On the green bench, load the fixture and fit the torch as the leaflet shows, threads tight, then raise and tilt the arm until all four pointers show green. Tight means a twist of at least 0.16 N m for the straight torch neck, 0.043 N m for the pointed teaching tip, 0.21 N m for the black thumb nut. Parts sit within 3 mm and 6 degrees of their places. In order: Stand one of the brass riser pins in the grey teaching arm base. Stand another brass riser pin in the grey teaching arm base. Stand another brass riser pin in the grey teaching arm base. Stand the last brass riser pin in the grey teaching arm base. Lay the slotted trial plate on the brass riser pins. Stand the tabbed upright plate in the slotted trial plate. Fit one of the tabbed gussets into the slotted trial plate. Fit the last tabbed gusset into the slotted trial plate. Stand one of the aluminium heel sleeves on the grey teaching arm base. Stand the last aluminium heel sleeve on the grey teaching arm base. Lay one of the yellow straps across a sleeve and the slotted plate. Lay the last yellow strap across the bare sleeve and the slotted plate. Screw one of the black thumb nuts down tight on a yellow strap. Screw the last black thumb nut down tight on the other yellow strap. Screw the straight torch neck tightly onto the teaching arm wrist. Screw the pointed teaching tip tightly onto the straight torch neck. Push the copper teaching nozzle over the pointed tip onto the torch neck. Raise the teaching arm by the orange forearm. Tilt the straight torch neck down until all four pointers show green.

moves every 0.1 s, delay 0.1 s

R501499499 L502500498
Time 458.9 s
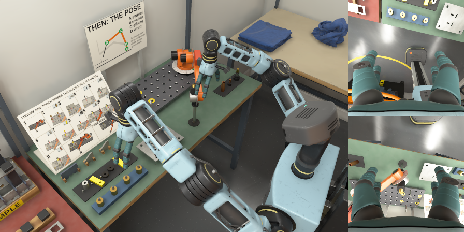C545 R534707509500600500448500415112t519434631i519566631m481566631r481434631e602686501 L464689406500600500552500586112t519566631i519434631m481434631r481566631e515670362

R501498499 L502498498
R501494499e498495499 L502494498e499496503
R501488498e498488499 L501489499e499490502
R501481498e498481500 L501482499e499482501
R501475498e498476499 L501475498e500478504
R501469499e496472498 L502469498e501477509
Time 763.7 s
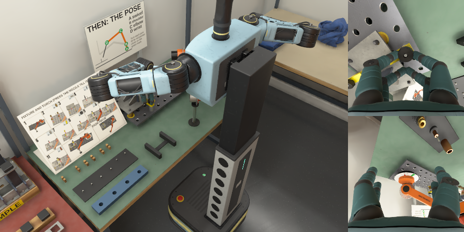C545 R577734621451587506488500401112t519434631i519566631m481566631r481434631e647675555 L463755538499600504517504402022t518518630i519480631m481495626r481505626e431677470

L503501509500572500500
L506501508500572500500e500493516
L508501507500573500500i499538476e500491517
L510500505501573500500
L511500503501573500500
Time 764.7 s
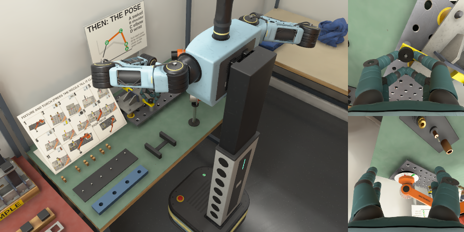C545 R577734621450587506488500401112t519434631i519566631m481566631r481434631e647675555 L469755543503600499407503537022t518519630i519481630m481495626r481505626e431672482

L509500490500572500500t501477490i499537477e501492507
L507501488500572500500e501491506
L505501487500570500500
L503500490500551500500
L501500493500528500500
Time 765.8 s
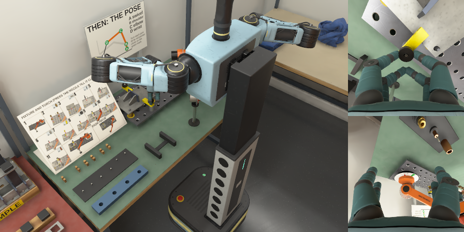C545 R577734621450587506488500401112t519434631i519566631m481566631r481434631e647675555 L472755539500600497501503600022t519519630i519481630m481495626r481505626e432667484

L500501499499495500500t500502500i500498500m500498500r500502500
L500500500500489500500t500504500i500496500m500496500r500504500
L499499502502471501500t500505500i500494500m500490502r500510502
L497497505503451501500t499505500i500494500m500487503r500513503
L496496507503436502500t499503500i500497501m500486504r500513504e499504496
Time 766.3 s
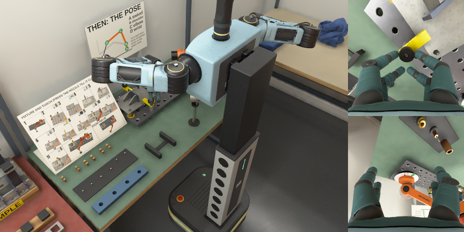C545 R577734621450587506488500401112t519434631i519566631m481566631r481434631e647675555 L472755540501600498481502598032t519525631i519477630m481489627r481511627e432668484

L494497508501430501500t499500500m500489503r500510503e500507498
L492499506500429501500t500499500r500507502e500505499
L491500505500429500500m500496501
L490500503500429500500r500503501
L489500501500429500500
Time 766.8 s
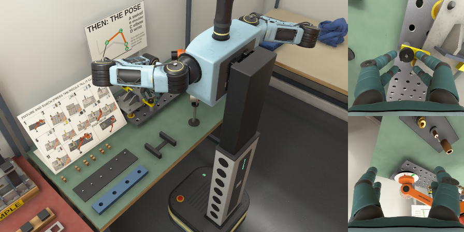C545 R577734621450587506488500401112t519434631i519566631m481566631r481434631e647675555 L469754543500600500406500535035t519526631i519475631m481476631r481524631e431671483

L489500498500429500500
L490500495500429500500e499506489
L491500493500429500500m500499500e499503489
L492500492500429500500e499503488
L493500490500429500500
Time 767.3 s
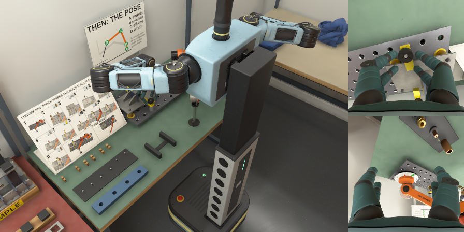C545 R577734621450587506488500401112t519434631i519566631m481566631r481434631e647675555 L465754542501600500423500436035t519526631i519475631m481475631r481525631e431674479

L495499489500429501500
L497499488500429500500
L500499488500430500500
L502500488500429500500e501508488
L504500489500429500500e501506490
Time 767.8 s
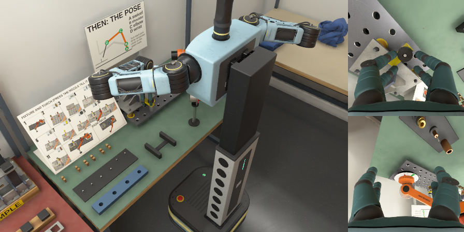C545 R577734621450587506488500401112t519434631i519566631m481566631r481434631e647675555 L463754538500600500516500401035t519526631i519475631m481474631r481525631e431677472

L506500490500429500500e501506491
L508500491500429500500e502509493
L510500492500429500500e502510495
L510500494500429500500e502510497
L511499497500429500500e502510499
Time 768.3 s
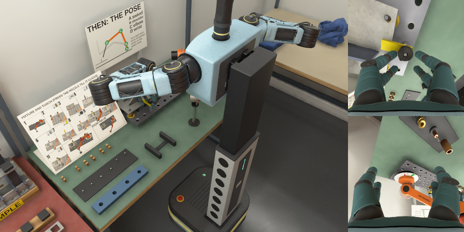C545 R577734621450587506488500401112t519434631i519566631m481566631r481434631e647675555 L466754534500600500594500465035t519526631i519475631m481474631r481525631e432680469

L511500500500429500500e503512502
L511500502500429500500e504514504
L510500503500433500500e504513505
L507500502500452500500e503509505
hold
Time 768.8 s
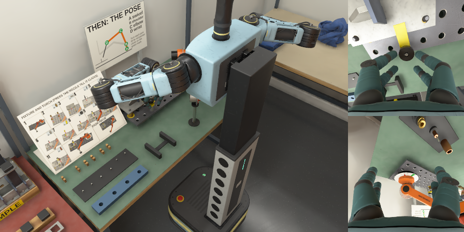C545 R577734621450587506488500401112t519434631i519566631m481566631r481434631e647675555 L470754535500600500579500561035t519526631i519475631m481474631r481525631e433685470

hold
hold
hold
Lt500495500i500505500m500505500r500495500
Lt500489500m500510500
Li500506500m500510500r500495500
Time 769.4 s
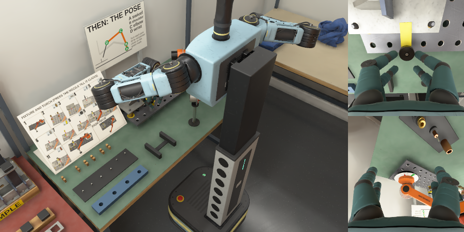C545 R577734621450587506488500401112t519434631i519566631m481566631r481434631e647675555 L471754535500600500570500571031t519524631i519476631m481476631r481523631e433687470

L500499499500501500500t500501500i500506500m500504500r500495500
Li500501500m500503500r500495500
L499500498500501500500t500497499i500502499m500501500r500499500
L499500499500502500500t500485496i500516494m500515495r500486495
L499500499500506500500t500476491i500530485m500528486r500473486
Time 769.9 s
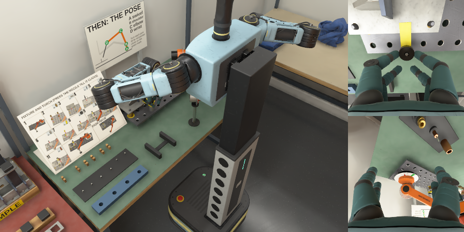C545 R577734621450587506488500401112t519434631i519566631m481566631r481434631e647675555 L471754535500600500571500571027t519522631i519480631m481484631r481518631e433686470

L496500497500525500500t500471486i500539477m500534478r500466478
L493500495501547500500t500473487i500537478m500523484r500476484
L489500495501563500500t500475489i500536481m500520487r500480488e496487493
L488499497501570500500t500477490i500534482m500519488r500481489e496485496
L488499500500572500500m500518489r500482489e496486498
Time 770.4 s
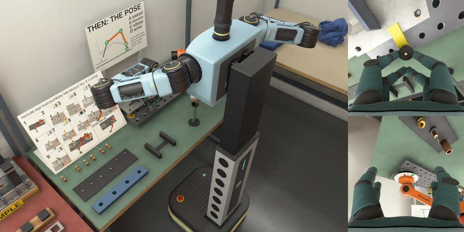C545 R577734620450587506488500401112t519434631i519566631m481566631r481434631e647675555 L469755534500600500597500524022t518518630i519481631m481496626r481506627e433685469

L488499502500572500500i500533483r500482489e497487501
L490499505500572500500t500479491m500517490r500483490
L492499507501572500500i500532484
L494499509501572500500m500516490
L496499510500573500500e498491510
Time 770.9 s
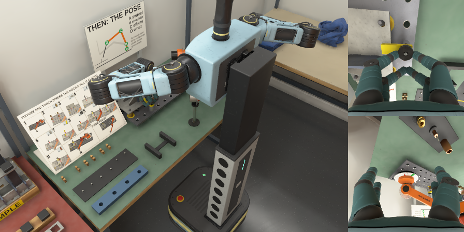C545 R576734620451587506488500401112t519434631i519566631m481566631r481434631e647675555 L464755535500600500570500428022t518518630i519480631m481496626r481506627e431679469

L499499511500573500500e499492514
L502499511500573500500e499491515
L505499510500572500500t501480492i500531485m500516491r500484491e500493516
L507499509500572500500e500492516
L510500507500573500500e500493514
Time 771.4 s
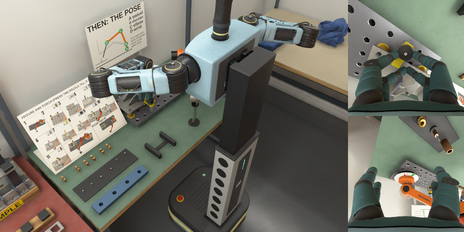C545 R576734621451587506488500401112t519434631i519566631m481566631r481434631e647675555 L462755540500600500472500404022t518518630i519480631m481496626r481506627e431676474

L512500506500573500500e501493516
L513500503500573500500e501493514
L514500500500572499500
L514500497499572500500t500481492i500530485m500515491r500485491
L514500495499572500500r500485492
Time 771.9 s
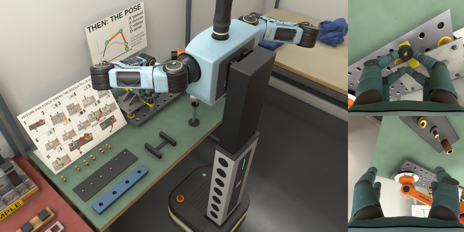C545 R577734621451587506488500401112t519434631i519566631m481566631r481434631e647675554 L466755544500600501403500477022t519518631i519480631m481496627r481506627e431673480

L513500492500573500500i500530486e501492508
L512500490500573500500e500491505
L509500488500572500500i499531485e500489504
L507500486500572500500
L504500485499572500500
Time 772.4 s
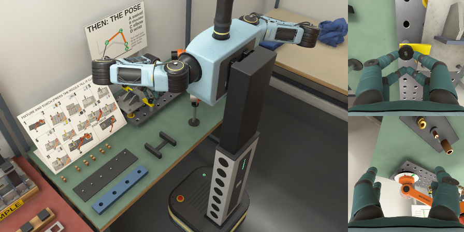C545 R577734621450587506488500401112t519434631i519566631m481566631r481434631e647675555 L471755543500600501432500574022t518519631i519481631m481496627r481507627e432670483

L502500485499568500500
L500500488500548500500
L498500492500526500500
hold
Lt501479492i499530485r500484491
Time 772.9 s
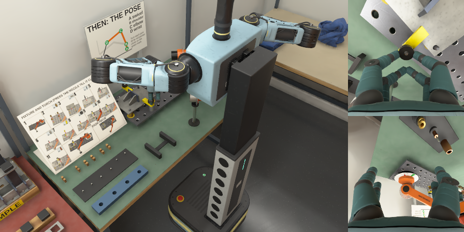C545 R577734621450587506488500401112t519434631i519566631m481566631r481434631e647675555 L473755539501600500500500600022t518519631i519482631m481496627r481507627e431667483

hold
hold
L499500498500500500500
hold
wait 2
L500500499500500500500
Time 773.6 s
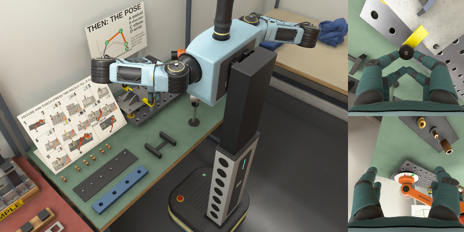C545 R577734621450587506488500401112t519434631i519566631m481566631r481434631e647675555 L473755539501600500501500600021t519519631i519482631m481496627r481507627e431667483

hold
hold
hold
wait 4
L498500498500499500500t500483494i499525489m500513493r500487493
L497500498500497501500t500493498i500510497m500505498r500495498
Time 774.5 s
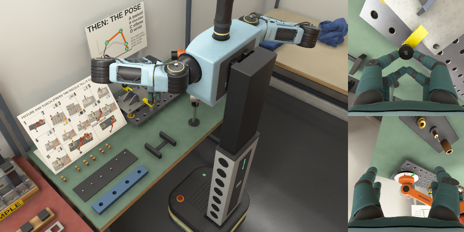C545 R577734621450587506488500401112t519434631i519566631m481566631r481434631e647675555 L473755539501600500501500600021t519519631i519482631m481496627r481507627e431667483

L496500498500495501500t500501500i500499500m500499500r500501500
L497500499500489501500t500503500i500497500m500497500r500503500
L496500502500471500500t500504500i500495500m500495500r500505500
L496500506500451500500t500506500i500493500m500486502r500512502
L495500508500437500500t500506500i500495500m500484503r500513503
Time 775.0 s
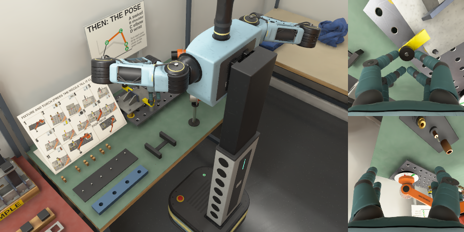C545 R577734621450587506488500401112t519434631i519566631m481566631r481434631e647675555 L472755540500600500480500598030t519524631i519478631m481492627r481510627e431668483

L495500508500431500500t500503500i500498500m500486503r500512503e501508502
L493499507500429500500t500499500m500491502r500508502e500505499
L492499505500429500500m500495501r500505501
L490499502500429500500m500497501
L489500500500429500500
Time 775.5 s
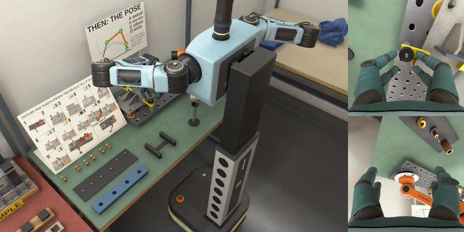C545 R577734621450587506488500401112t519434631i519566631m481566631r481434631e647675555 L469755543500600500406500535036t519526631i519474631m481476630r481524631e432671483

L489500498500429500500
L489500496500429500500e499505490
L491500493500429500500
L492500492500429500500
L494500490500429500500
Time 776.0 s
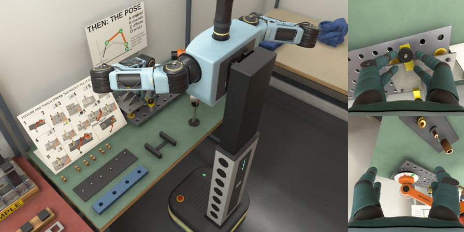C545 R577734621450587506488500401112t519434631i519566631m481566631r481434631e647675555 L465755542500600500423500436035t519526631i519474631m481475631r481525631e431675479

L495500489500429500500e500506487
L497499488500429500500e500505486
L500500488500429500500e500505487
L502500488500429500500
L504500489500429500500
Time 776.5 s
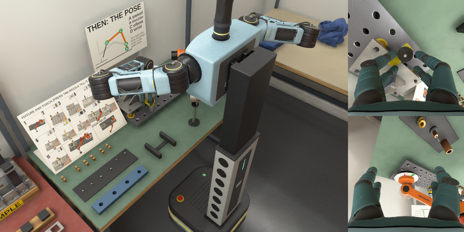C545 R577734621450587506488500401112t519434631i519566631m481566631r481434631e647675555 L463755538500600500517500401035t519526631i519474631m481475631r481525631e431677473

L506499489500429500500
L508499491500429500500e502509492
L510500493500430500500e502509495
L510500495500429500500e502508498
L511500497500429500500e502510499
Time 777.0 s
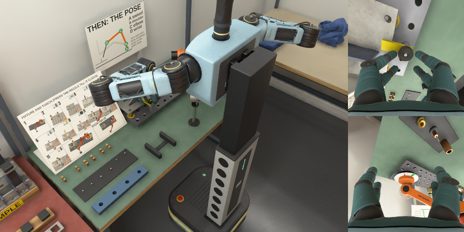C545 R577734621450587506488500401112t519434631i519566631m481566631r481434631e647675555 L466755534500600500594500465035t519526631i519474631m481475631r481525631e432681469

L511500499500429500500e503511502
L511500502500429500500e503513504
L510500503500433500500e504513505
L507500503500452500500
L504500501
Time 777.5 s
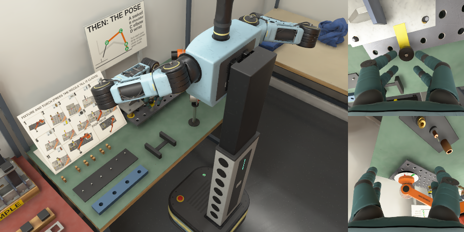C545 R577734621450587506488500401112t519434631i519566631m481566631r481434631e647675555 L470755535500600500579500561035t519526631i519474631m481475631r481525631e433686470

hold
hold
hold
Lt500494500i500506500m500506500r500495501
Lt500489500m500510500r500490501
Lt500495500i500506500m500505500r500494500
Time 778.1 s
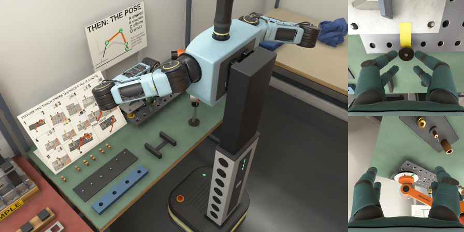C545 R577734621450587506488500401112t519434631i519566631m481566631r481434631e647675555 L471755536500600500570500571031t519523631i519476631m481477631r481523631e433687470

L500499498500501500500t500500499i500506500m500505500r500494500
Lt500494498i500509497m500506498r500493497
Lt500483494i500523491m500521491r500479491
L500500499500502500500t500474489i500534481m500532482r500468482
L499500499500506500500t500472487i500537478m500530481r500470481
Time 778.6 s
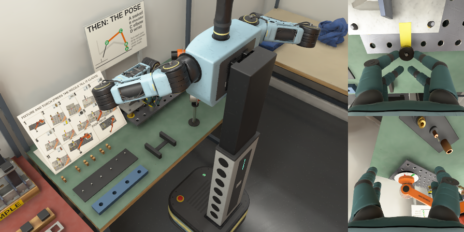C545 R577734621450587506488500401112t519434631i519566631m481566631r481434631e647675555 L471755535500600500571500571023t519520631i519481631m481492627r481507627e433687470

L496499497501525500500i500536479m500522486r500478486
L493499495501547500500t500475489i500535481m500520488r500480488
L490499495501563500500t500477490i500533482m500519489r500482489e496487495
L489499496500570500500i500532483m500518490r500483490e496486497
L489499499500571500500t500478491i500532484m500517490e496486499
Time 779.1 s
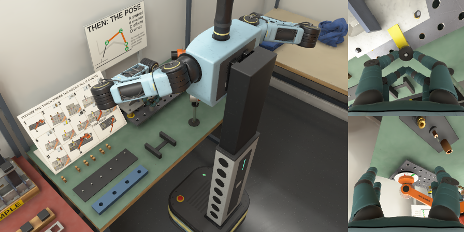C545 R577734621450587506488500401112t519434631i519566631m481566631r481434631e647675555 L469755534500600500597500524022t519519631i519481631m481494627r481505627e433685469

L489500501500571500500i500531484r500484490e497488501
L490500503501571500500t500479492i500531485m500516491r500484491e497487502
L492499505501572500500i500530485r500485491
L494499507500572500500
L495499509500572500500t500481492m500515492r500486492
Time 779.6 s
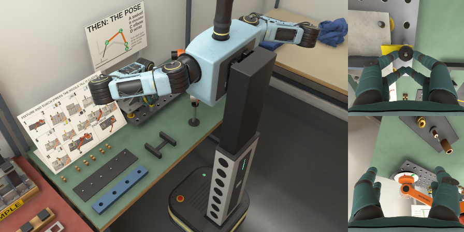C545 R577734621451587506488500401112t519434631i519566631m481566631r481434631e647675555 L464755536500600500569500428022t519518631i519480631m481494627r481505627e431680469

L498499510500572500500t500482493i500530486m500514492
L500500510500572500500i500529487m500513493r500487493e499492514
L503500510501572500500e499491514
L505499509500572500500t500483493i500528487r500488493e500492516
L508499508500571500500e500492515
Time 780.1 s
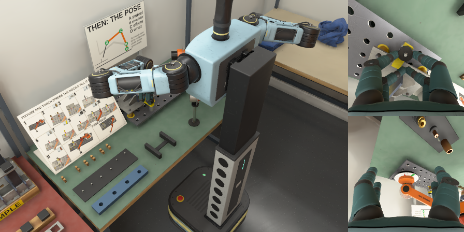C545 R577734621451587506488500401112t519434631i519566631m481566631r481434631e647675555 L463755540500600500471500404022t519518631i519480631m481494627r481505627e431677474

L510499506500571500500e501493516
L511500504500572500500t500483494m500512494r500488494e501494514
L512500502500572500500e501494513
L513499499500572500500e501493511
L513500497500572500500e501493510
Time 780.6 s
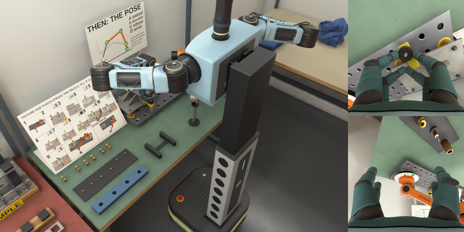C545 R577734621450587506488500401112t519434631i519566631m481566631r481434631e647675555 L466755544500600500402500478022t519518631i519480631m481494627r481505627e431674480

L512500494500572500500i500527488r500489494e501493508
L512500492500571500500e500492505
L510500490500571500500t500484494i500526489m500511495e500493503
L508500488500571500500e500491502
L506500487500572500500
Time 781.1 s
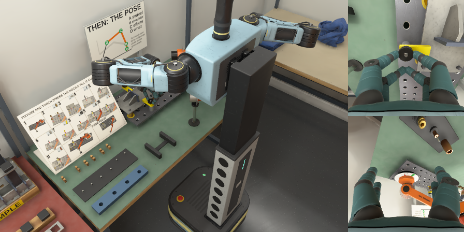C545 R577734621450587506488500401112t519434631i519566631m481566631r481434631e647675555 L471755542500600500433500574022t519519631i519480631m481494627r481505627e432670483

L504500487500568500500i500524489m500510495r500490495
L502500490500548500500
L500500493500525500500
hold
hold
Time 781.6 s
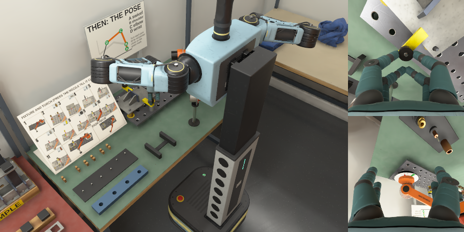C545 R577734621450587506488500401112t519434631i519566631m481566631r481434631e647675555 L472755539500600501500499600022t519519631i519481631m481494627r481505627e431668483

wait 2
Lt500492498i500513496m500505498r500495498
L500500498500498500500t500499500i500499500m500501500r500500499
L500500498500495500500t500502500i500498500m500498500r500502500
L500500499500489500500t500504500i500496500m500496500r500504500
L499500502499471500500t500507499i500493499m500487501r500512501
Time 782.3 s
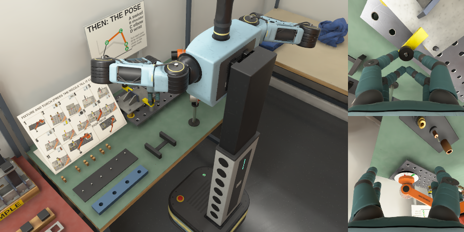C545 R577734621450587506488500401112t519434631i519566631m481566631r481434631e647675555 L472755539500600501499499600026t519521632i519479631m481493628r481507627e431668483

L497500506499451500500t500507499i500495499m500486502r500514502e501505504
L496499508500437500500i500498500m500487503r500514503e501506503
L495499508500431500500t500499500m500491502e501506502
L493500506500429500500r500506501
L491500505500429500500r500503501
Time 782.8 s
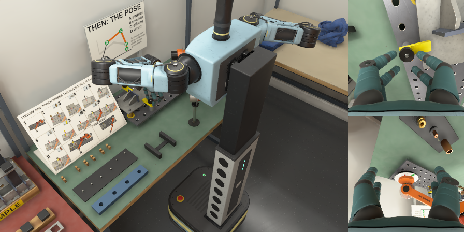C545 R577734621450587506488500401112t519434631i519566631m481566631r481434631e647675555 L471755542500600500437500577038t519529631i519474631m481478630r481522630e432670483

L490500502500429500500m500498500r500502501
L489499500500429500500
L489500498500429500500e499506491
L489500496500429500500
L490500494500429500500
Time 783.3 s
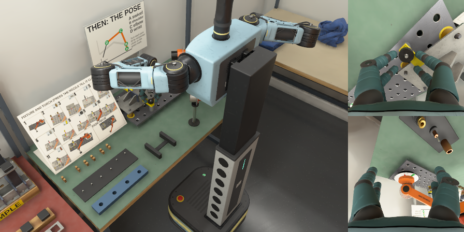C545 R577734621450587506488500401112t519434631i519566631m481566631r481434631e647675555 L467755543500600500401500484035t519526631i519475631m481475631r481525631e431674481

L492499492500429500500
L494499490500429500500e500506487
L496500489500429500500e500506487
L497500488500429500500e500504487
L500500488500429500500
